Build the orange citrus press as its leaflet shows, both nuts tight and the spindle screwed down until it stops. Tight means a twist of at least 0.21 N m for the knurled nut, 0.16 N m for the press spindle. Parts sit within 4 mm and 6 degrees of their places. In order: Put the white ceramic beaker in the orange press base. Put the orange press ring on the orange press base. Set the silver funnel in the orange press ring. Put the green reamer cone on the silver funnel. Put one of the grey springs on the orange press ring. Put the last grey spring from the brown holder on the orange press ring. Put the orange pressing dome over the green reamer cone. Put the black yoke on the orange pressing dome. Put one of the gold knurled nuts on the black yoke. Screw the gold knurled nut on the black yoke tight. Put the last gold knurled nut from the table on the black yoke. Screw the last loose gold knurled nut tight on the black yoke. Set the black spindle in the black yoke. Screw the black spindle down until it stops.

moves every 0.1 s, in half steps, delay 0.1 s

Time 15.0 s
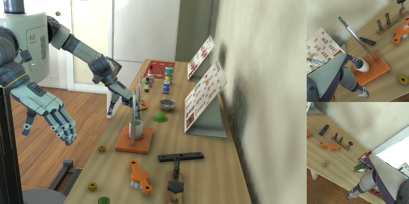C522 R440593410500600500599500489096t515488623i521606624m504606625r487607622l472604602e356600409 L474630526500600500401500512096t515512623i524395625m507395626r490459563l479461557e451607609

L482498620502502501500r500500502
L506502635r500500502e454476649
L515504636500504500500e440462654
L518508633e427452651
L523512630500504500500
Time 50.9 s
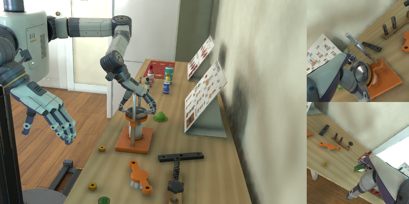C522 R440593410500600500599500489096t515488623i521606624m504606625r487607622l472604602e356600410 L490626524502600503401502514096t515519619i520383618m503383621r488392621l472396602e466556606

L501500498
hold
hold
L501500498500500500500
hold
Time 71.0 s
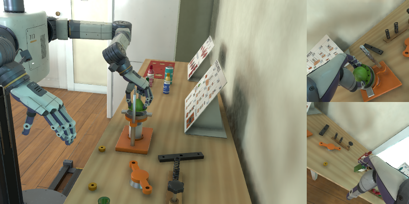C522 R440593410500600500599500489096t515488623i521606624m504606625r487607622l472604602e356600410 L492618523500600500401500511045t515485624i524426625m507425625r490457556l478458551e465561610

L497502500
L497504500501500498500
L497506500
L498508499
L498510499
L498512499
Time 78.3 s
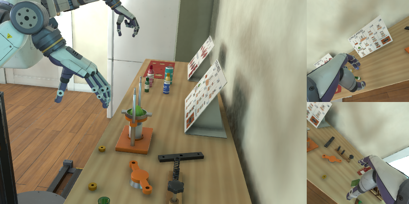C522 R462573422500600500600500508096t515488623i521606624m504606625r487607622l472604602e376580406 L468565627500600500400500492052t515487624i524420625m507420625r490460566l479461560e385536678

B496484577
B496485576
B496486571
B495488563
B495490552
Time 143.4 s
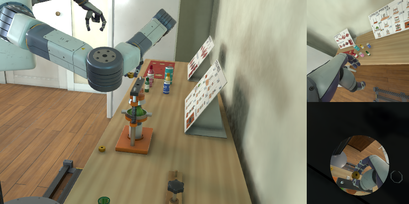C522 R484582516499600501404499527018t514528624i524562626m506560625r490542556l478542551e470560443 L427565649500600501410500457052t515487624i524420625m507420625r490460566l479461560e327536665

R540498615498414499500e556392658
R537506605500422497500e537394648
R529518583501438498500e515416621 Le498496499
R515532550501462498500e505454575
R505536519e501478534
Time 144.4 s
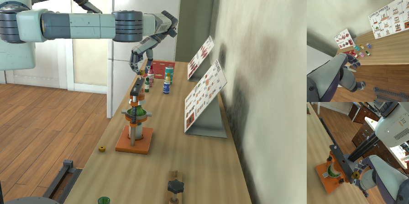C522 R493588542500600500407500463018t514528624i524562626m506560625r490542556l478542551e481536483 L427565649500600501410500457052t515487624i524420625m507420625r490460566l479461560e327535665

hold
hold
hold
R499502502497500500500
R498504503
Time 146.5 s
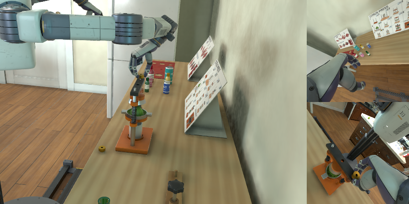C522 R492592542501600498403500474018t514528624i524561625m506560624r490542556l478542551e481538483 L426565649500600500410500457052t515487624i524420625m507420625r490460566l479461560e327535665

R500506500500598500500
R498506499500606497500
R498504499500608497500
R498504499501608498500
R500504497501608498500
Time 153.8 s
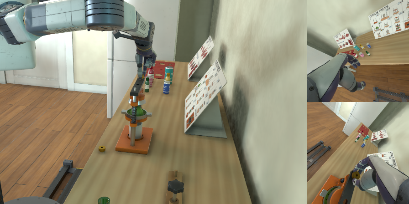C522 R492592542499600499516501599018t514529624i525561626m505562624r490542556l478542551e470521443 L427565649500600500410500457052t515487624i524420625m507420625r490460566l479461560e327535665

Rt502507498i499496499m500497499r500499500
R498500499500496500500t500499500i500501500m500501500l500499501
R498500499500482500500t500497500i500503500m500503500
R500500500500466500500t500495500i500505500m500505500
R500500500498438499500t501491500i500513499m500511500r500498503l500500502e517548514
R502502501500414500500t501494500i499510499m501510500r500499506l501499503
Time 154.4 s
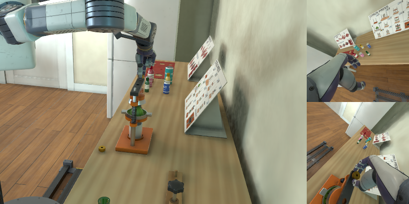C522 R492592542499600499506501600024t514525624i525564626m505566625r490542556l478541552e470523443 L426565649500600501410500457052t515487624i524420625m507420625r490460566l479461560e327535665

R502502501500394500500t501497500m501505500r500499505
R502500501502384501500l501499505
R500500503502380501500i499500500r500500502
R500500503502378501500r500500502l500499504
R500500503500378500500r500500502l500500502
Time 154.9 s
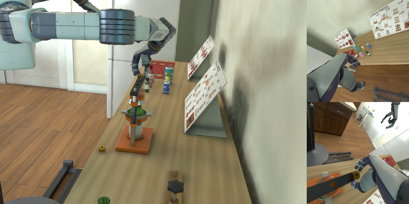C522 R493592542500600499431500572039t515520624i524574625m506573625r490540562l479540557e477533456 L427565649500600501410500457052t515487624i524420625m507420625r490460566l479461560e327535665

R502500501498378499500r500500502e518490610
R503500500498378499500r500500502
R503500500498382499500r500500502
R502500501498394499500e500482581
R500502500497414498500e495462565
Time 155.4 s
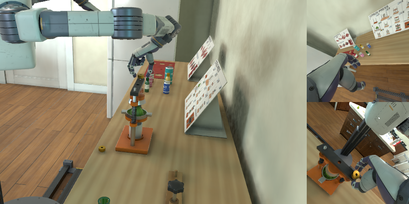C522 R493592543499600501402500483039t515520624i524574625m506573625r490540565l478539559e481533480 L427565649500600501410500457052t515487624i524420625m507420625r490460566l479461560e327535665

R501500498497444498500
hold
R501500498
hold
hold
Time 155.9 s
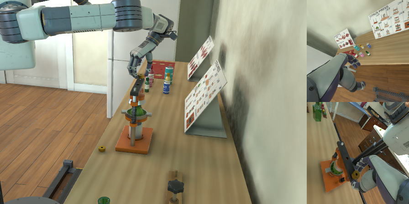C522 R493592543500600500417500444039t515520624i524574625m506573625r490540566l478539559e480528488 L426565649500600501410500457052t515487624i524420625m507420625r490460566l479461560e327535665

hold
Rt500505500i500496500m500496500
hold
R500500497500502500500t500505500i500496500m500496500
R500500497500504500500t500504500i500496500m500496500
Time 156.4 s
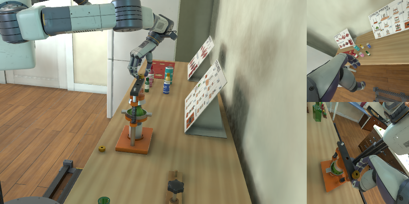C522 R493592543500600499417500445031t515524624i524570625m506570625r490540566l478539559e480528489 L426565649500600501410500457052t515487624i524420625m507420625r490460566l479461560e327535665

R500498497500506500500t500504500i500496500m500496500
R500498500500508500500t500504500i500496500m500496500
R500500500500514500500t500504500i500496500m500496500
R500500500500528500500t500504500i500496500m500495500
R500500500500544500500t501506498i499498499m500498499
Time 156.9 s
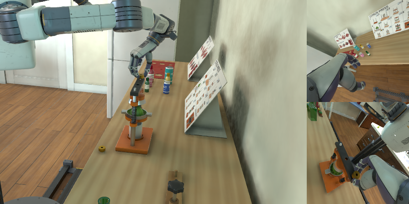C522 R493592542500600499413500451022t515528625i524566625m506565625r490540566l478539559e480528487 L426565649500600501410500457052t515487624i524420625m507420625r490460566l479461560e327535665

R501500498501568498500t502515495i499494498m500495497r500500497l501500498
R501502498501588498500t503523492i498491497m499491496
R500500497503602500500t503521493i499490497r500500497l501500497
R500500497502606501500t504521493i498489497m500491497r500500497
R498500499502608501500r500500497l500500498
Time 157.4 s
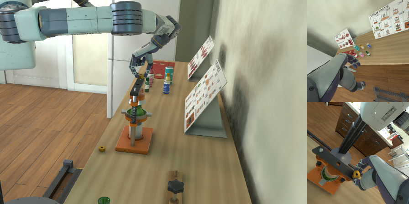C522 R493592542501600499401501512018t513531624i524565625m506563625r490540563l479540557e480530476 L427565649500600500410500457052t515487624i524420625m507420625r490460566l479461560e327535665

R498500499500608500500r500500497l500500498
R498500499500606500500r500500497l500500498
R498500499501608498500
R498500499501608498500t505521493r500501497l500501498
R500500500501608498500
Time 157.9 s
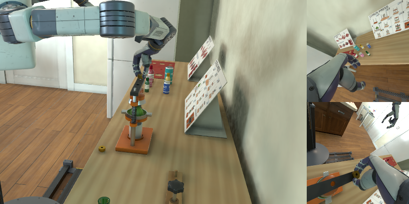C522 R493592542500600499445501583018t514531624i523565625m507563625r490540559l479540554e476528455 L427565649500600500410500457052t515487624i524420625m507420625r490460566l479461560e327535665

R499500502500606500500
R499500502501602498500r500501499l500501498
R499498502501572498500
hold
R499500502500508500500m499492497r499502499
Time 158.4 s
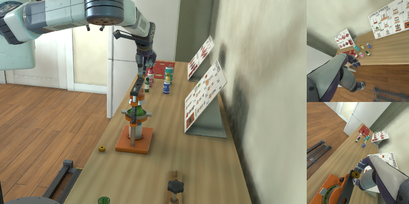C522 R493592542500600499516501599019t515530624i523565625m507563625r490541557l478541551e469517444 L426565649500600501410500457052t515487624i524420625m507420625r490460566l479461560e327535665

hold
R499498502500500500500
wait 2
R500500503500498500500t502511497i500495499m500496499
R500500503500494500500t500501500i500500501m501500500
R499498502500482500500t500498500i500502500m500502500
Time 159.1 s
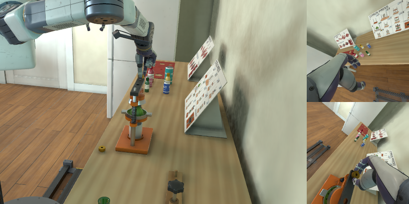C522 R493592542499600499517501599019t515530624i523565625m506563625r490543556l478542551e469516444 L427565649500600501410500457052t515487624i524420625m507420625r490460566l479461560e327535665

R499500502500464500500t500496500i500504500m500505500
R499500502500436500500t500492500i500509500m499509500r500499502l500499501e518558506
R502502501500410500500t500492500i500507500m500509500r501497503l501498505
R501502498502392501500i500504500m500506500r500498506l500499504
R502500501502382501500t501498500r500499504l501498504
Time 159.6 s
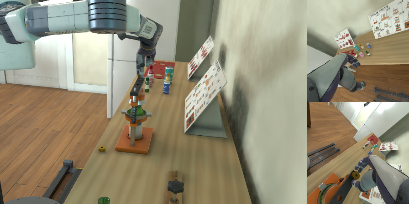C522 R493592542500600499480501598035t514522624i524573626m506571625r490541558l478540552e472525446 L426565649500600501410500457052t515487624i524420625m507420625r490460566l479461560e327535665

R500500503502378501500l500499504
R500500503500378500500r500501504l501499504
R499502502500378500500l500501503
R499502502498378499500r500500502l501500502e520494614
R500502500498378499500r500500502l500500501
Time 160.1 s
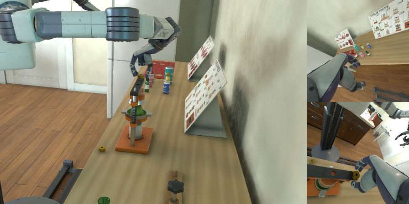C522 R493592542500600501408500539039t515520624i524573625m506574625r490541564l479539559e480532466 L427565649500600501410500457052t515487624i524420625m507420625r490460566l479461560e327535665

R500498500498380499500r500499501
R500498500497394500500e500486581
R502500501497414498500e497474566
R504500498497448498500
R503500500498478499500
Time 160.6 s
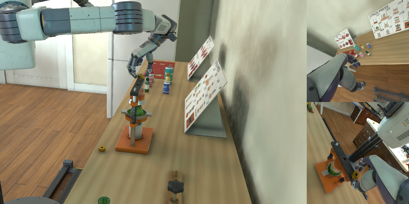C522 R493592543499600501412500453039t515520624i524573625m506574625r490540566l478539560e480529486 L427565649500600501410500457052t515487624i524420625m507420625r490460566l479461560e327535665

hold
R501500498
hold
Rt500505500i500495500m501496500
hold
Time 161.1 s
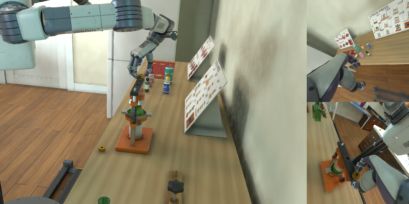C522 R493592542500600500417500445039t515520624i524573625m506574625r490540566l478539560e480528488 L427565649500600501410500457052t515487624i524420625m507420625r490460566l479461560e327535665

R498500499500502500500t500505500i500495500m500496500
R498502499500504500500t500504500i500495500m500496500
R498502499500508500500t500504500i500495500m500496500
R500500500500512500500t500504500i500495500m500496500
R500500500500522500500t500504500i500494500m500496500
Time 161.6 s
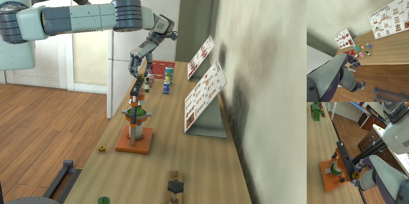C522 R493592542500600500415500447025t515526624i524566626m506567625r490540566l478539560e480528488 L427565649500600501410500457052t515487624i524420625m507420625r490460566l479461560e327535665

R500500500500536500500t500499500i500499500m500496501
R500500500500558500500i500500499m500496500
R501500498500580500500t501507498i499495498m500499499
R501502498501598498500t501516496i499491498m499495497r500500498l501501498
R501500498501604498500t502524493i498487497m499491496r500500497
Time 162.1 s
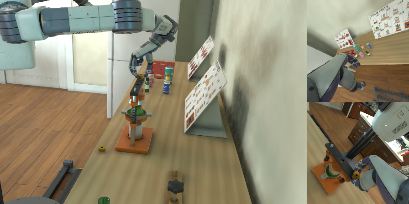C522 R492592542500600500402500481023t515527624i524564625m507564626r490540566l478539560e481529481 L426565649500600500410500457052t515487624i524420625m507420625r490460566l479461560e327535665

R500500500500606500500t502523493i498487496m499489495l501500497
R502500501500606500500t503522493r500500497l501500497
R502500501500606500500m500488496r500500497
R502500501501606498500m500489496l500500498
R500500500501606498500m500490496r500500497l500500498
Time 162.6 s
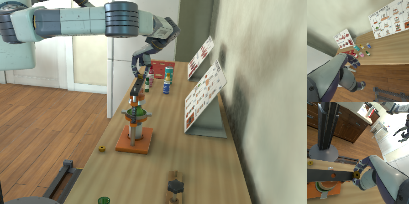C522 R493592542500600499421501561018t514530624i525562626m506564625r490540561l479539556e478529460 L426565649500600500410500457052t515487624i524420625m507420625r490460566l479461560e327535665

R500500500501608498500
R503500500500608500500i497487496r500501497l500501498
R503500500500608500500
R502500501502586501500
R500498500503548500500t504522492r499501499l500501498
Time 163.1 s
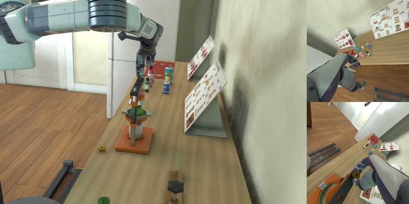C522 R492592542499600498496502600018t514530624i525562626m506563625r490541558l479540553e471521445 L426565649500600500410500457052t515487624i524420625m507420625r490460566l479461560e327535665

hold
hold
Ri497487495m500491496r500501499l500501499
hold
hold
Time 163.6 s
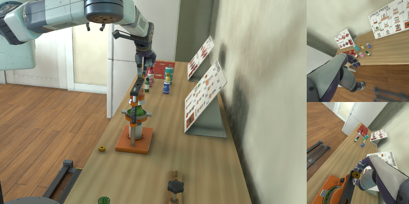C522 R492592542499600500517500599018t515530624i525562626m506563625r490542556l478542551e469516444 L427565649500600501410500457052t515487624i524420625m507420625r490460566l479461560e327535665

Rt504521493r500501500
Rt502510497i498494498m500496498
R500498500500494500500t500499500i500501500m500501500r500499500
R502500501500482500500t500498500i500502500m500502500r500499500
R502500501500464500500t500496500i500504500m500504500
R502502501500436500500t500491500i500511500m500510500r500499502l500499501e519558508
R501502498500410500500t500491500i499510500m500508500r500499503l501498505
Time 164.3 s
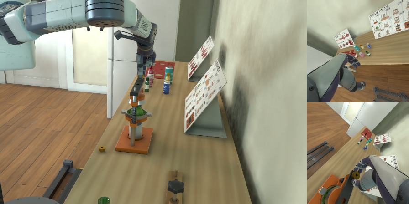C522 R492592542500600499502501600025t515526624i525565626m506567625r490542556l478542551e470519444 L426565649500600501410500457052t515487624i524420625m507420625r490460566l479461560e327535665

R501502498500392500500t500495500i499507500m501505500r500499508l500498503
R500500500500384500500t500499500i499501500l501498506
R498500503500380500500l500500503
R498500503500376500500r500500502l500500503
R499500502499376502500t500501500r500500502l500500502
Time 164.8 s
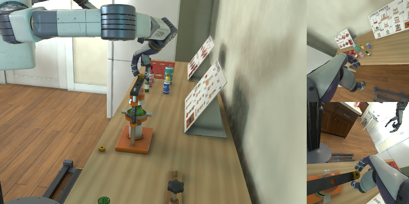C522 R493592542500600500424501565039t515519624i524573626m506574625r490540564l478539557e477530456 L427565649500600501410500457052t515487624i524420625m507420625r490460566l479461560e327535665

R502500501499376502500e520496617
R502500501497378500500
R500500500498380499500l501500501
R500500500498396499500
R500500497498414499500e496472560
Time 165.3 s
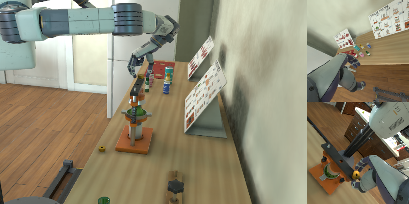C522 R492592542499600501404500473038t515520624i524573626m507574625r490540566l479539559e481531480 L427565649500600501410500457052t515487624i524420625m507420625r490460566l479461560e327535665

R501500498497448498500
hold
hold
R501500498
hold
hold
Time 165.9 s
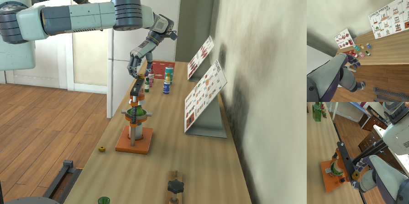C522 R493592542500600500417500445038t515520624i524573626m507574625r490540566l479539559e480527488 L427565649500600501410500457052t515487624i524420625m507420625r490460566l479461560e327535665

Rt500505500i500494499m500496500
hold
R500500500500502500500i500494500m500496500
R500500500500504500500t500504500i500496500m500496500
R500502500500506500500t500504500i500496500m500496500
R500502500500510500500t500504500i500495500m500496500
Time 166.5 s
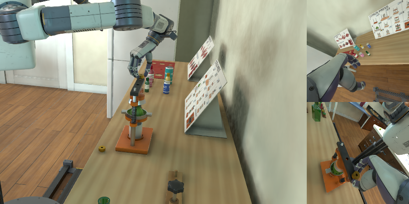C522 R493592542500600500416500446027t515525624i524566625m506569625r490540566l479539559e480527488 L426565649500600501410500457052t515487624i524420625m507420625r490460566l479461560e327535665

R500500500500514500500t500504500i500501500m500496500
R500500500500528500500t500499500i500501500m500496500
R500500500500546500500t500501500i500498500m499500500
R501500498500570500500t501509498i499494499m500498499r500500499l500500499
R501500498501592498500t502515496i499492498m500496498r500500497l500500497
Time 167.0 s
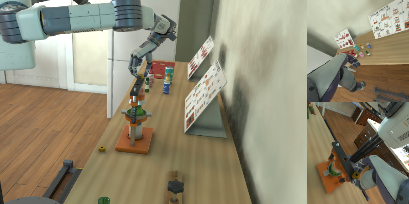C522 R492592542500600499408500462023t514527625i524565626m506564625r490540566l479539559e480528485 L426565649500600500410500457052t515487624i524420625m507420625r490460566l479461560e327535665

R501500498501604498500t502513496
R500500497501606498500t503514496i499493498m500495498r500500497
R498500499502606501500t504516495i498491497m499493497r500500497l501501498
R498500499502606501500t505518495i498490497m499492497l501501498
R498500499500606500500t505521494i498489497m499491497r500500497l501501498
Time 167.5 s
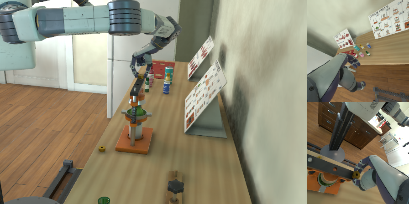C522 R493592542501600499408501539020t513529624i524564625m506564625r490540562l479539556e479528467 L427565649500600500410500457052t515487624i524420625m507420625r490460566l479461560e327535665

R498498499501608498500t505522493i498488497r500500497l500500498
R498500499501608498500i498488496m500492497l500500498
R498500499501608498500r500501497l500500498
R500500500501606498500
R499500502501602498500
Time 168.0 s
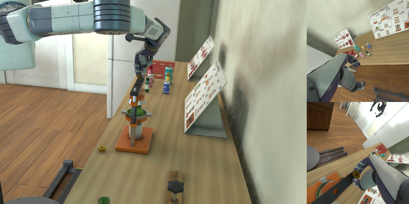C522 R493592542500600498470501595019t514530624i523564625m506563625r490540558l479540553e473524448 L426565649500600500410500457052t515487624i524420625m507420625r490460566l479461560e327535665

R499498502501572498500r499501499l500501499
hold
hold
R499498502500500500500r500501499
hold
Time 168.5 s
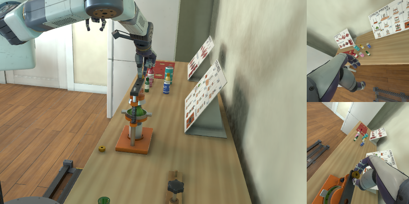C522 R493592542500600499519501598019t514530624i523564625m506563624r490542557l478541551e468512446 L427565649500600501410500457052t515487624i524420625m507420625r490460566l479461560e327535665

Rt503518494i499489497m500494498r500501499
Rt503515495i499491497m500496498
Rt503518494i499489497m500494498e498482509
Rt503521493i498488496m500493497
Rt504522492
hold
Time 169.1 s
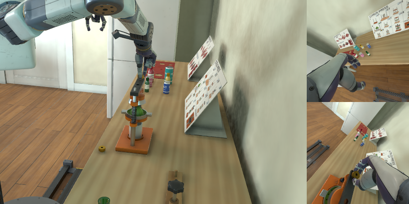C522 R493592542500600499519501598019t514529624i524564625m506562624r490543556l478541551e468510447 L427565649500600501410500457052t515487624i524420625m507420625r490460566l479461560e327535665

hold
R499498502500498500500t502516496i499492498m500495498
R499498502500494500500t501504499i500497499m500498499
R499500502500482500500t500499500i500501500m500501500
R499500502500464500500t500497500i500504500m500504500
R497502500500438500500t500496500i500506500m500506500r500500501e519576489
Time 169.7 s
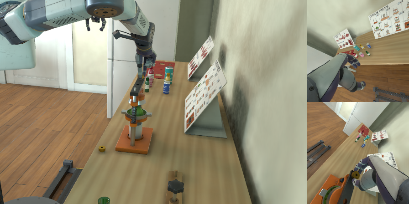C522 R493592542500600499512501599022t514527624i524564625m506563624r490543556l478541551e469512447 L426565649500600501410500457052t515487624i524420625m507420625r490460566l479461560e327535665

R498502499500414500500t500492500i500509500m500510501r500498503l501498503
R501502496500394503500i500506500m500507501r500498506l500498505
R501500498502384501500t501496500r500499504
R500500500502378501500
R498500503502376501500r500500502l500500502
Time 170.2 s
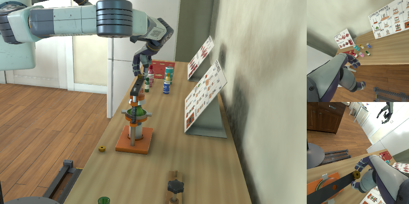C522 R492592542500600500440500580038t515520624i524573625m506573625r490541561l478539556e475527451 L427565649500600501410500457052t515487624i524420625m507420625r490460566l479461560e327535665

R500498503499376502500t500501500
R502500501500376500500r500500502l501500502e521496616
R503500500498376499500r500500502l501500502
R501500498498378499500r500500502
R498500499497392498500r500500502l500500502
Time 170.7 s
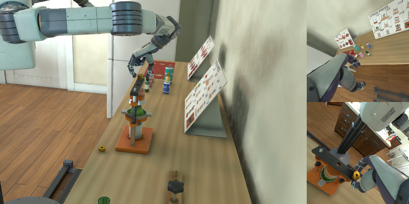C522 R492592542499600501400500494038t515520624i524573625m506573625r490541564l479539558e480530475 L427565649500600501410500457052t515487624i524420625m507420625r490460566l479461560e327535665

R500500500497410498500l500500501e496480563
R501500498497444498500r500499501
hold
hold
hold
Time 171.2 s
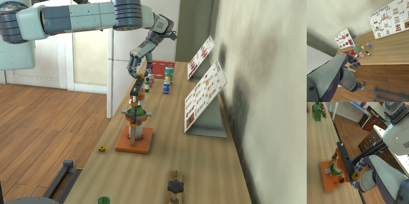C522 R492592542500600500417500445038t515520624i524573625m506573625r490540566l479539560e480527488 L426565649500600501410500457052t515487624i524420625m507420625r490460566l479461560e327535665

hold
Rt500505500i500495500m501495500
hold
R502502501500502500500t500505500i500495500m500495500
R502502501500504500500t500504500i500495500m500495500
R500504500500506500500t500504500i500495500m500495500
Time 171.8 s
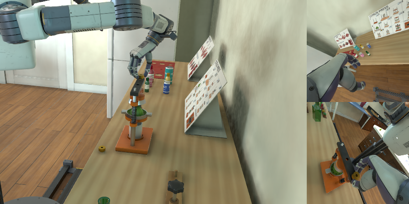C522 R492592542500600500416500445029t515525624i524568625m507568625r490540566l479539560e480527488 L426565649500600501410500457052t515487624i524420625m507420625r490460566l479461560e327535665

R500502500500508500500t500499500i500495500m500495500
R500502500500514500500i500494500m500494500
R500500500500528500500i500494500m500500499
R500500500500544500500t500505499i499498499m500498499
R502500501500568500500t501515497i498495498m499494497r500501498l500500498
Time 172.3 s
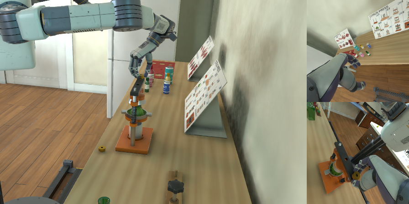C522 R492592542500600499411500454023t515524624i525562626m507563626r490540566l479539560e480528487 L426565649500600501410500457052t515487624i524420625m507420625r490460566l479461560e327535665

R502502501501588498500t501518496i498494497m499491497r500500497l501500497
R500500500501602498500i499492497
R500500500501606498500t501516496i499491497m500490496r500500497l501501497
R500500500502606501500t502518495i498490497m500489496r500500497
R502500501502606501500t502520494i498490497m500488495l500500498
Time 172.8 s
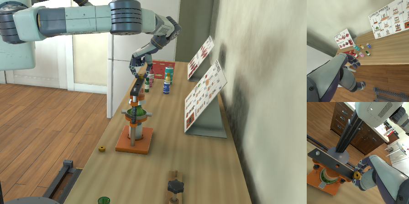C522 R492592542501600499402501521019t515528624i524561625m506563625r490540563l479539556e480529472 L426565649500600501410500457052t515487624i524420625m507420625r490460566l479461560e327535665

R502500501500606500500t502521493i498489497m499487495r500500497l500500498
R501500498498606499500i498489496l500500498
R501500498498606499500r500501497l500501498
R503500500501606498500
R503500500501608498500
